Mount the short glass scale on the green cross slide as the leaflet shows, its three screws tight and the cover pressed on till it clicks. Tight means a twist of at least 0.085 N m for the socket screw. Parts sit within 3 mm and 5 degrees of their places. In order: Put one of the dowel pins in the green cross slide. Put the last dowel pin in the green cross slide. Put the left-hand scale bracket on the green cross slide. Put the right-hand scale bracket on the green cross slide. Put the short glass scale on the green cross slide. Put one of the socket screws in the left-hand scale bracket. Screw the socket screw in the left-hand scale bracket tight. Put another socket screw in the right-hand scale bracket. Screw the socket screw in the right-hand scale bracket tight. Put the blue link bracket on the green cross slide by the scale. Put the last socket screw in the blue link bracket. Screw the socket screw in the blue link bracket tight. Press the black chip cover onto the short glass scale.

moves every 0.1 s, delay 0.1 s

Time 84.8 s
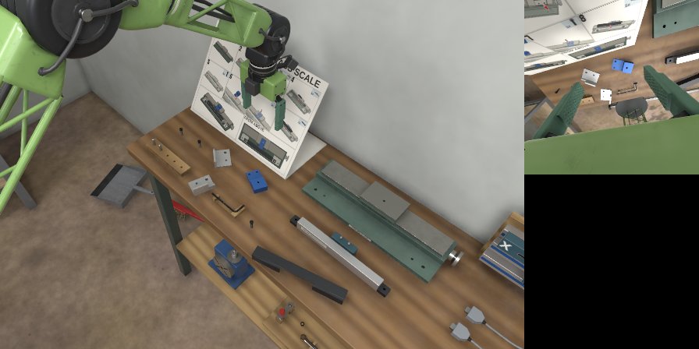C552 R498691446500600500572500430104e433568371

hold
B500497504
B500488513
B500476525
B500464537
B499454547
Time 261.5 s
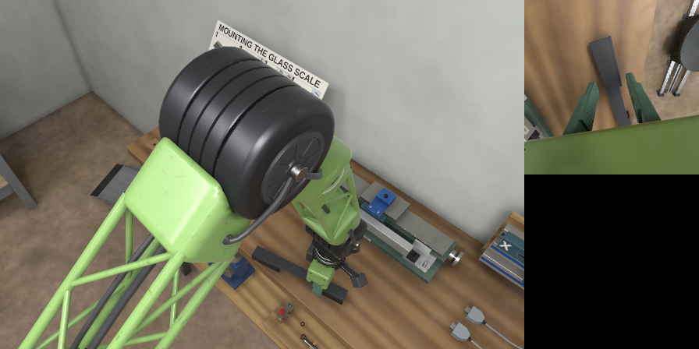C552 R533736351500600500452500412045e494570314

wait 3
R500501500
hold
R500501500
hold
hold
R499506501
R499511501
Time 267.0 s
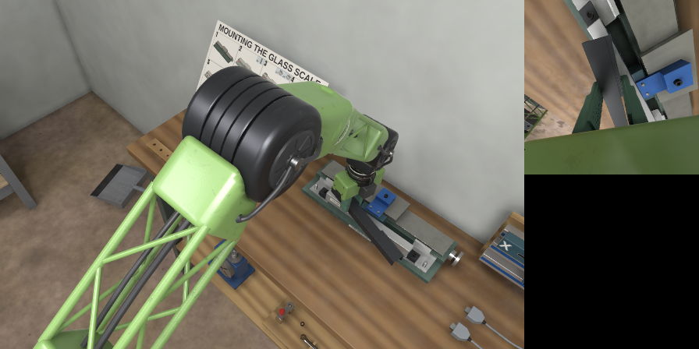C552 R554725399500600500583500555029e495588331

R505505510500483500500
R502507505500493500500
R501506501500498500500
R501504500
R500501500
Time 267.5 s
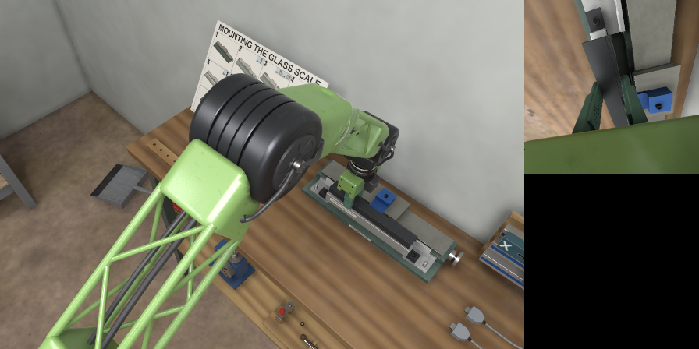C552 R556727403500600500569500572029e496593334

R500500501
hold
hold
R500500500500499500500
hold
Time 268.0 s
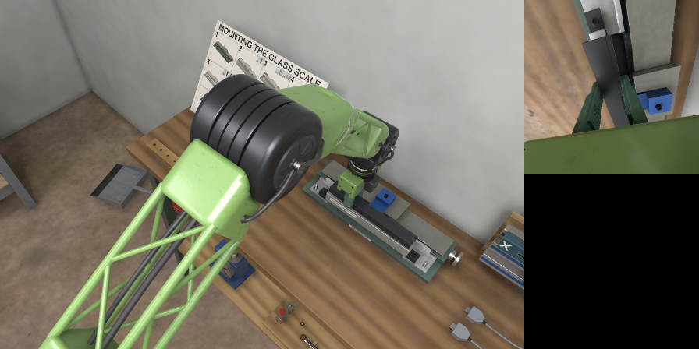C552 R556728403500600500569500572029e496593334

hold
R500504499
R499507499
R499508500
R500506501
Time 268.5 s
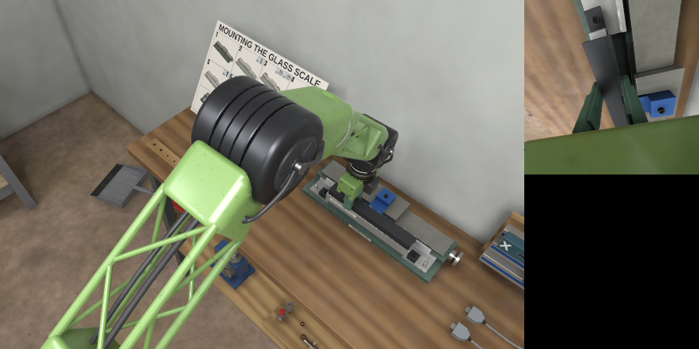C552 R556730403500600500569500573029e496594334

R500506501
R500505500
R500503500
hold
R500500500
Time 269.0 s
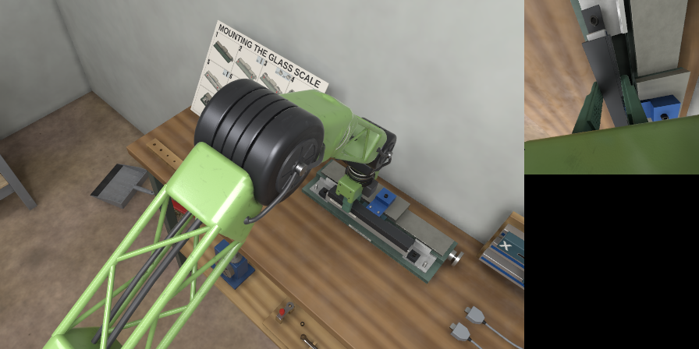C552 R556732403500600500569500573029e497596335

hold
R500501500
R500504500
R501507501
R501508500
R500508499
R500508500500500499500
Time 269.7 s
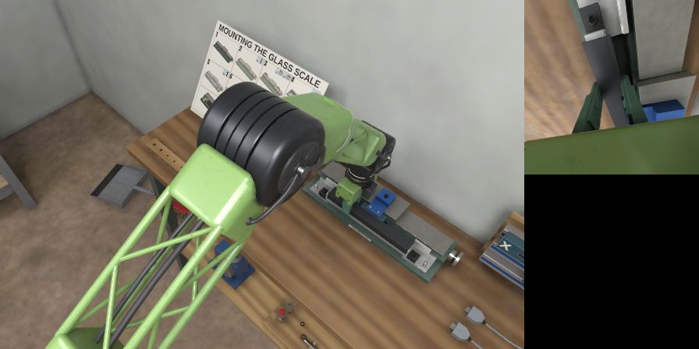C552 R556735403500600500568500573029e497598336

R501506500
R501505500
R501505499
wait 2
R501503499
R502501499
R503501498
R504501497
R504501497
hold
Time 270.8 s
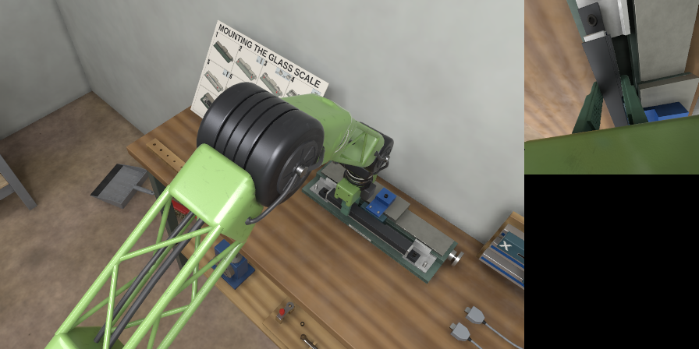C552 R555736403501600500568500573029e497598336

hold
R502501498
R501502499500499500516
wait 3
R500498500
R500487500
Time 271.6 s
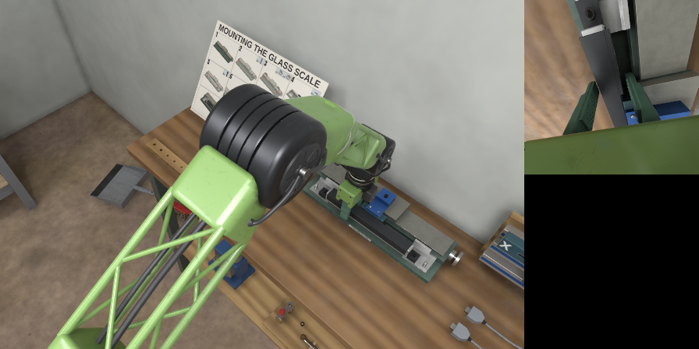C552 R556737403501600500568500573045e498599336

R500476500
R499477500
R499483499500500500524
R496482496
R492476492
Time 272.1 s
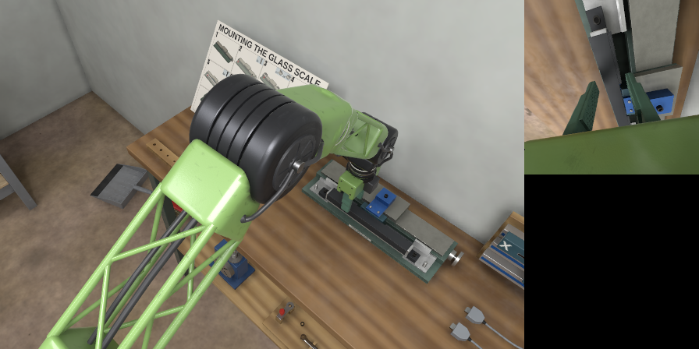C552 R556727403501600500568499573045e496593334

R487477487
R484483484
R486488486
R491493491
R496497496
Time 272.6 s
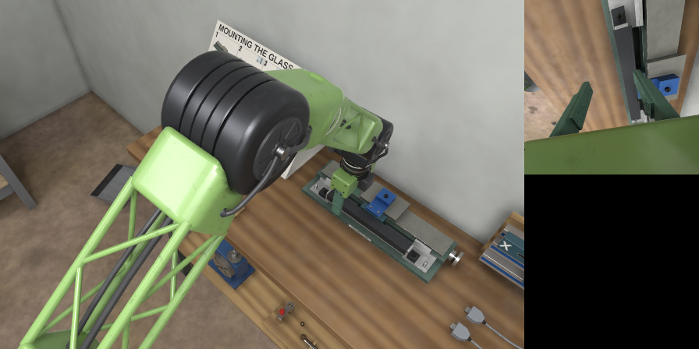C552 R549717396501600500568499573069e490579328

hold
hold
hold
hold
hold
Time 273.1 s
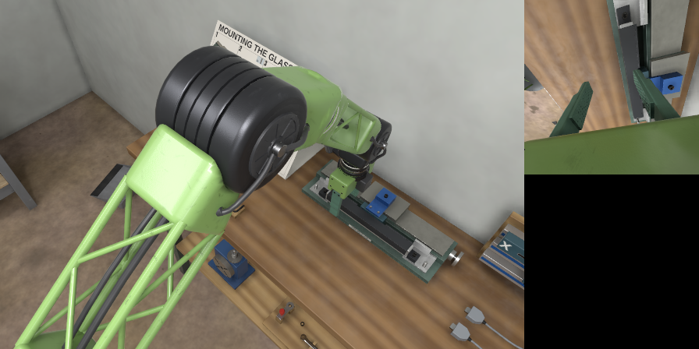C552 R548716395501600500568499573069e490579328

hold
hold
hold
hold
hold
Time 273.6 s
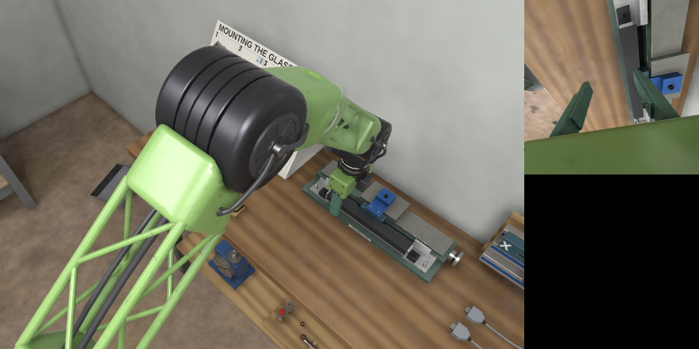C552 R548716395501600500568499573069e490579328

done
